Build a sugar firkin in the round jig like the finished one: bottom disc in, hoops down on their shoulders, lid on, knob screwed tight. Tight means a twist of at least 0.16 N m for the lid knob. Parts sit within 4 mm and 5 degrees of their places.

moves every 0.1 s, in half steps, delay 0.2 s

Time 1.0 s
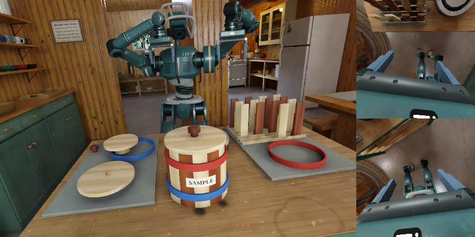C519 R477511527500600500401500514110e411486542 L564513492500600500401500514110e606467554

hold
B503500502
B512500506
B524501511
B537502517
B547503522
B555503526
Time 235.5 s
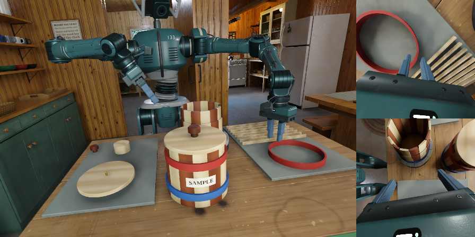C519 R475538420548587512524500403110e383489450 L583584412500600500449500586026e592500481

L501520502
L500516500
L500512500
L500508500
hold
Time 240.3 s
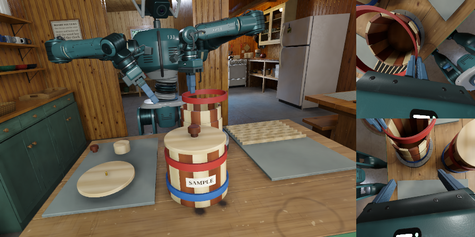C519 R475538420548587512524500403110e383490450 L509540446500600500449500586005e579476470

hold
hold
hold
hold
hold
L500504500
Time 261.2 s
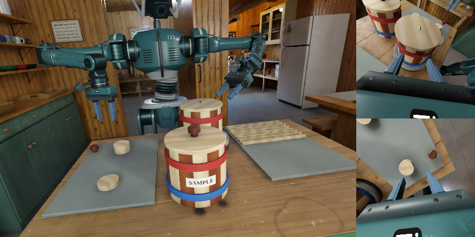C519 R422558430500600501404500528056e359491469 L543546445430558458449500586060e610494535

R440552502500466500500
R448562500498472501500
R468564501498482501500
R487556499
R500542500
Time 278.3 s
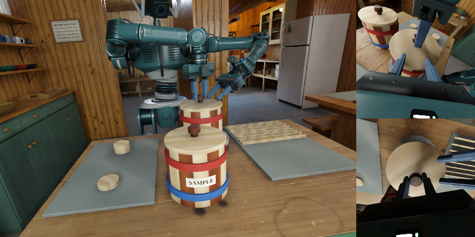C519 R518544431500600500589500545033e445478447 L531545438425549455449500586050e610495523

R503508500500538500500
R503508500500538500500
R503508500500538500500
R503508500500538500500
R503508500502538499500
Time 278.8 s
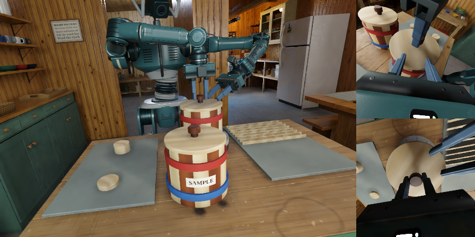C519 R518544431500600500600500509033e446477448 L530545438425549455449500586050e610495523

R503508500502538499500
R503508500500538500500
R503508500500538500500
R504508499500540500500
R503508500500540500500
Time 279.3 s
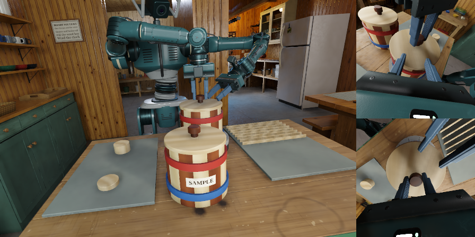C519 R518544431500600499597500475033e446476448 L531545438425549455449500586050e610495523

R503508500502538499500
R502508499502538499500e505494504
R503508500500538500500
R503508500500538500500
R502508499500538500500
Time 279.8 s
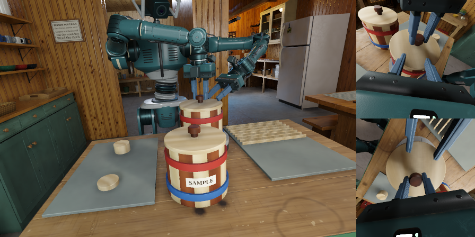C519 R518544431500600499582500443033e447474449 L531545438425549455449500586050e610496523

R502508499500538500500
R502508499500538500500
R502508499500540500500
R502508499502540499500
R502508499502538499500
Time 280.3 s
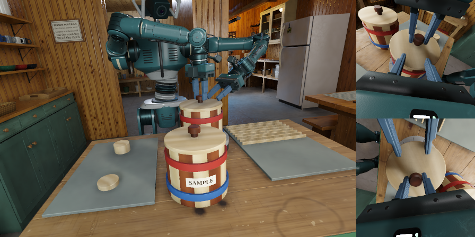C519 R518544430500600499557499418033e447473450 L531545438425549455449500586050e610495523

R502508499501538502500
R502508499501538502500
R502508499500536500500
R502508499500528500500
R502508499500520500500
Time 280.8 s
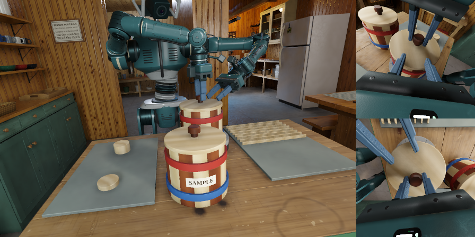C519 R518544430500600500529500404033e448472450 L531545438425549455449500586050e610495523

R502508499500512500500
hold
hold
R502506499
R502504499500500500515
R502502499500500500511
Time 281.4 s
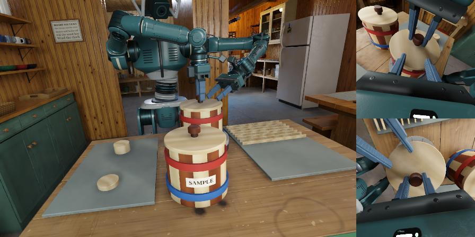C519 R518544430500600500517500401033e448471451 L531545438425549455449500586050e610495523

hold
R500500500
hold
R499500498
R498500497500498500500
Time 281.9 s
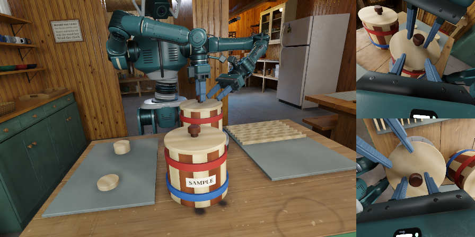C519 R518544430500600500517500401044e448471451 L531545438425549455449500586050e610495523

R499502498500480500500
R500502500500458500500
R500502500500430500500
R499502498501408502500
R499500498501396502500
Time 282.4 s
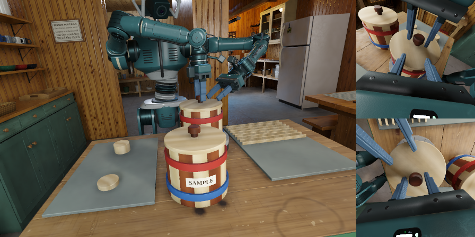C519 R518544430500600499532499405044e447471450 L531545438425549455449500586050e610495523

R502500499500392500500
R502502499500392500500
R500502500500392500500
R502500499502392499500
R500500497500392500500
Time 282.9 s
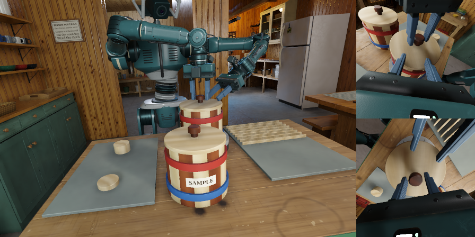C519 R518544430500600500598500479044e446476448 L531545438425549455449500586050e610495523

R502500499500392500500
R500502500500390500500
R500502500500390500500
R502502499500392500500
R502500499500392500500
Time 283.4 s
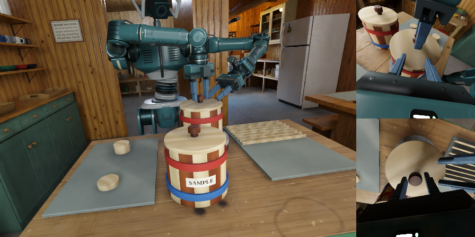C519 R518544430500600500570500571044e445480447 L531545438425549455449500586050e610495523

R500500500500392500500
R500500500500392500500
R500502497500392500500
R500502497500390500500
R500500497500392500500
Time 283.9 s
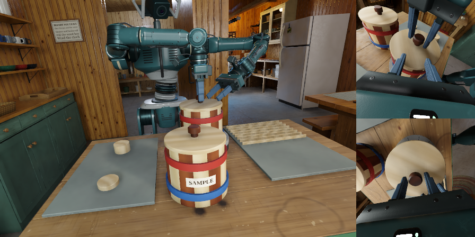C519 R517544431500600500488500599044e445482447 L531545438425549455449500586050e610495523

R500500500500392500500
R502502499501392502500
R502502499501392502500
R502500499500390500500
R500500500500390500500
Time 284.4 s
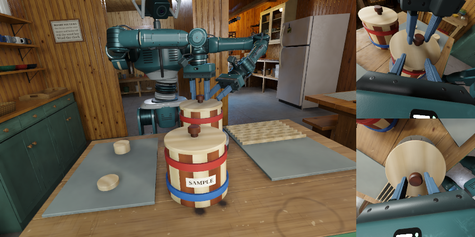C519 R517544430500600500406500534044e445485446 L531545438425549455449500586050e610495523

R500502500500392500500
R500502500500394500500
R500500500500400500500
R502500499500418500500
R502500499500442500500
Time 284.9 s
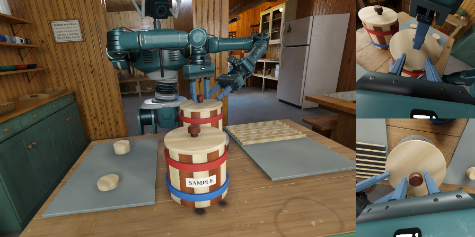C519 R517544430500600500415500448044e444486446 L531545438425549455449500586050e610495523

R502500499501468502500
hold
hold
R499502498
R499502498500500500496
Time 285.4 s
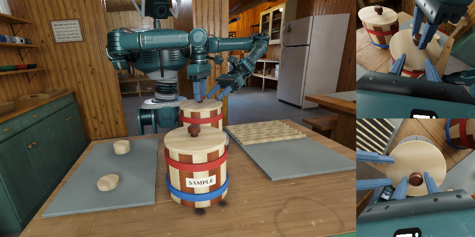C519 R518544430500600500447500415044e445487446 L531545438425549455449500586050e610495523

hold
R502500499500500500496
R502500499500502500496
R502500499500502500496
R500500500500500500496
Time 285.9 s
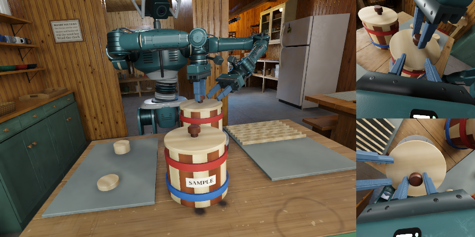C519 R518544430500600500447500415036e444487446 L531545438425549455449500586050e610495523

R500500500500500500496
hold
R500500500500500500496
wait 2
R502504499
R502506499500502500500
R500506500500514500500
R499506498500532500500e497494500
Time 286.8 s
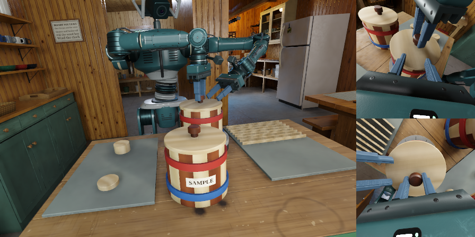C519 R518544430500600500446500416033e444487446 L531545438425549455449500586050e610495523

R499506498500556500500
R500506500500574500500
R502506499500582500500
R502506499500584500500
R500506500500586500500
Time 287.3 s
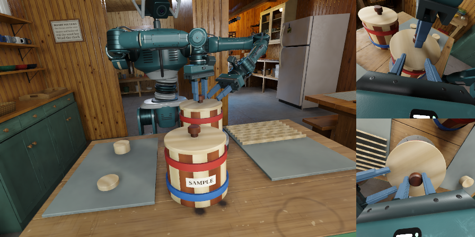C519 R517544430500600500411500454033e444485446 L531545438425549455449500586050e610495523

R500506500500586500500
R502506499500586500500
R502506499500586500500
R502506499500586500500
R502506499500586500500
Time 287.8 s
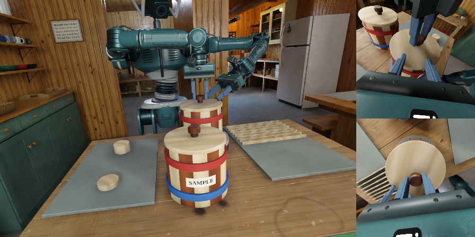C519 R517544430500600500404500530033e444484446 L531545438425549455449500586050e610495523

R502506499500586500500
R502506499500586500500
R502506499500586500500
R502506499500586500500
R502506499500586500500e502490503
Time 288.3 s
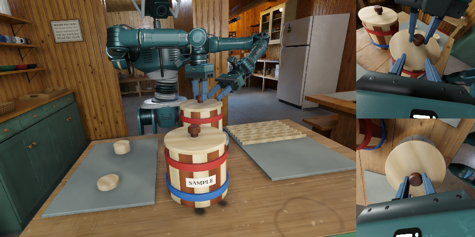C519 R517544430500600500446500584033e445484446 L531545438425549455449500586050e610495523

R502506499500586500500 Le500498497
R503506498500586500500
R503506498500586500500
R502506499500586500500
R503506498500586500500
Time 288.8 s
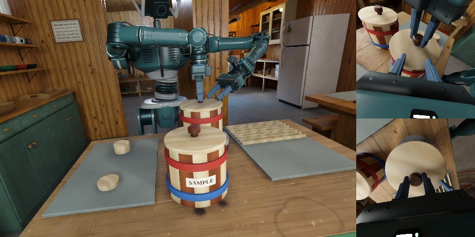C519 R517544431500600500529500596033e445480447 L530545438425549455449500586050e610495523

R503506498500586500500
R503506498500586500500
R502506499500586500500
R500506497500586500500
R500506497500584500500
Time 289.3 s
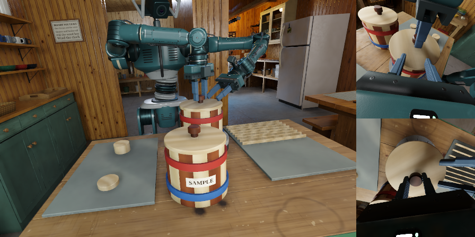C519 R518544431500600500588500547033e446478448 L530545438425549455449500586050e610495523

R502506496500586500500
R500504497500586500500
R500504497500586500500
R500506497500586500500
R500506497500586500500
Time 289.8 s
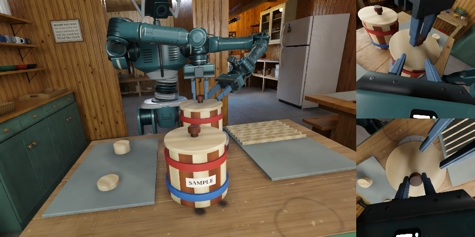C519 R518545430500600500598500479033e446477448 L531545438425549455449500586050e610495523

R500506497500584500500
R500506497500584500500
R500504497500584500500
R499504498500580500500
R500504497500564500500
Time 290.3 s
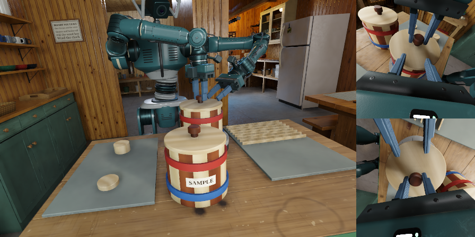C519 R518545430500600500548500412033e447473449 L531545438425549455449500586050e610495523

R500504497500546500500
R500504497500524500500
R499504498500508500500
hold
hold
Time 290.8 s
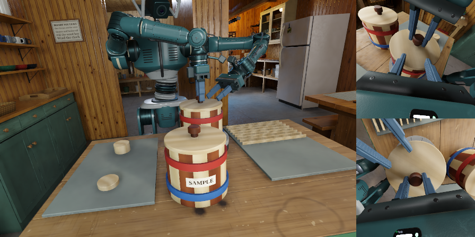C519 R518545430500600500514500401033e447472450 L531545438425549455449500586050e610495523

hold
R499502498500500500514
R499502498500500500511
hold
hold
hold
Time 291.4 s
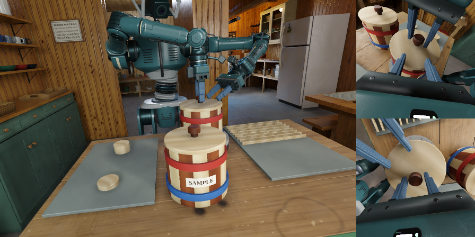C519 R518545430500600500513500401044e447472450 L531545438425549455449500586050e610495523

hold
R502500499501496502500
R502500499501480502500
R502500499500458500500
R499500498500430500500
R499500498500406500500
R502502499500396500500
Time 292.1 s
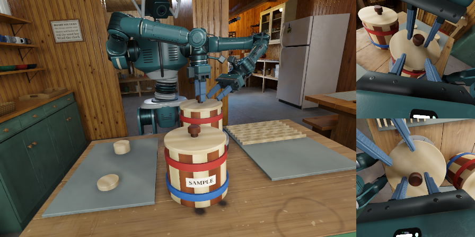C519 R518544430500600500535500406044e447473449 L531545438425549455449500586050e610495523

R502502499500392500500
R500502500500390500500
R502500499500390500500
R500500497500392500500
R500502497500392500500
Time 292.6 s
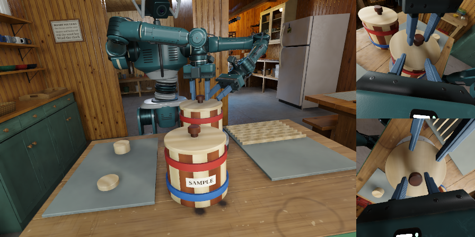C519 R518545430500600500597500476044e446477448 L531545438425549455449500586050e610495523

R500502500500390500500
R500500500500390500500
R500500500500392500500
R502500499500392500500
R502502499500390500500
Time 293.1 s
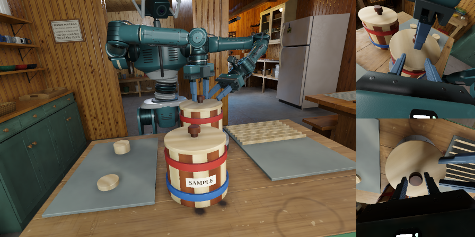C519 R518545430500600500572500569044e445480447 L531545438425549455449500586050e610495523

R502502499500390500500
R500502500502390499500
R500500500500392500500
R499500498500392500500
R500500500501390502500
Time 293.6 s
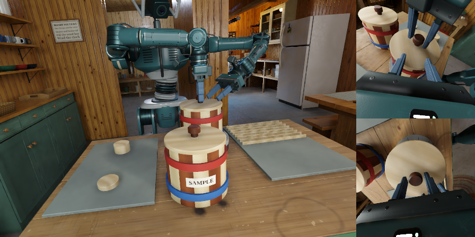C519 R517545430500600500489500599044e444483446 L531545438425549455449500586050e610495523

R499502498500390500500
R502502499500390500500
R500500497500392500500
R502500499500392500500
R502502499500390500500
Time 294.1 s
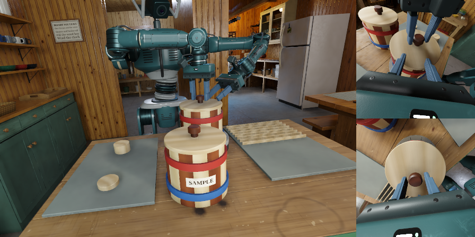C519 R517545430500600500406500535044e444485446 L531545438425549455449500586050e610495523

R502502499500390500500
R502500499500392500500
R502500499500398500500
R502500499500418500500
R500502500500442500500
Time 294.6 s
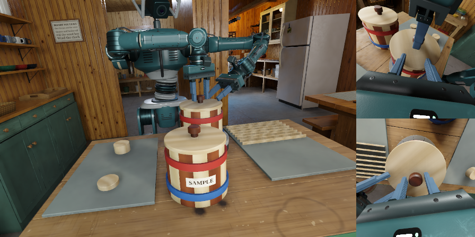C519 R517545430500600500415500448044e444486446 L531545438425549455449500586050e610495523

R499502498500470500500
R499500498500490500500
R502500499
hold
R502502499501500502496
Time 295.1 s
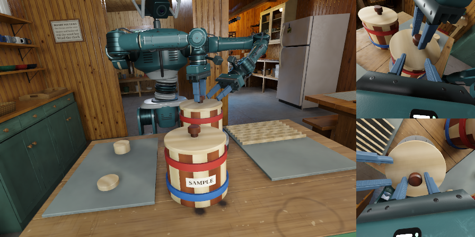C519 R517545430500600500447500415044e444487446 L531545438425549455449500586050e610495523

hold
R500500500500500500500
R500500500
hold
R500502497500500500496
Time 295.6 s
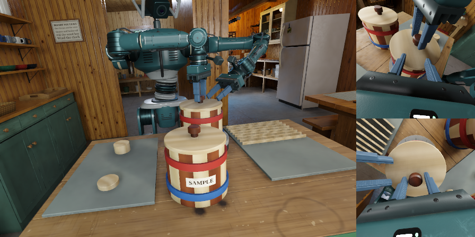C519 R518545430500600500447500415044e444487446 L531545438425549455449500586050e610495523

R499502498500500500496
R500500500500500500496
R502500499500500500496
R500500497500500500496
hold
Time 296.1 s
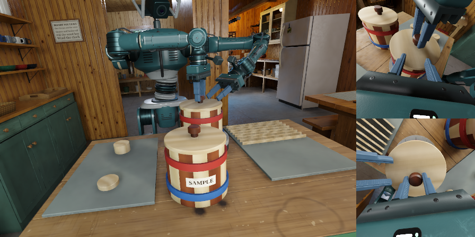C519 R517545430500600500447500415033e444487446 L531545438425549455449500586050e610495523

R500500500500500500496
hold
R500500497
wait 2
R500502500
R500504500500504500500
R499506498500516500500
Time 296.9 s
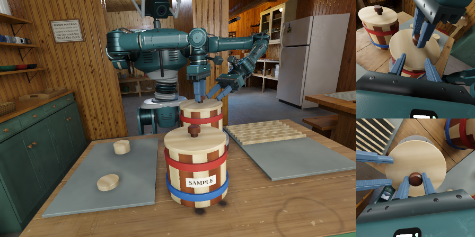C519 R517545430500600500447500415033e444487446 L531545438425549455449500586050e610495523

R499506498500534500500
R499506498501556502500
R499506498501572502500
R499506498500582500500e501490502
R499504498500586500500 Le500500497
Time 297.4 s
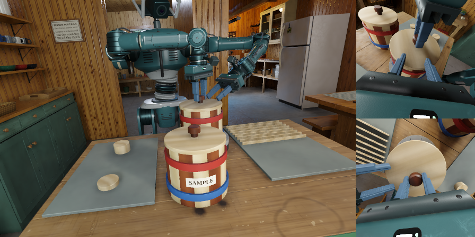C519 R517545430500600500424500435033e444487446 L531545438425549455449500586050e610495523

R499504498501586502500
R500506497501586502500
R499504498500586500500
R500504497500584500500
R500504497500584500500
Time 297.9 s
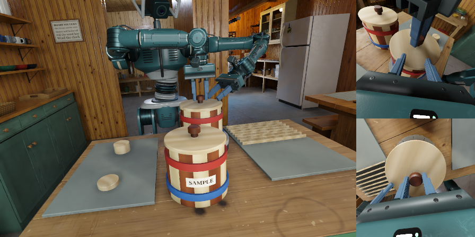C519 R517545430500600500401500515033e444484446 L531545438425549455449500586050e610495523

R500504497500586500500
R500504497500586500500
R500504497500584500500
R500504497500584500500
R500504497501586502500
